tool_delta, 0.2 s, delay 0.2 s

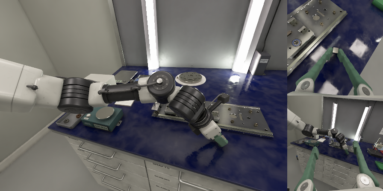R 5 156 -43, 8 7 99, 95 -31 -6, 124. L 230 434 309, 56 82 10, 18 0 -98, 18. Camera 463, -7 56 83, 99 12 0

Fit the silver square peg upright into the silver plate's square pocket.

R500500500 L511500485500500500483
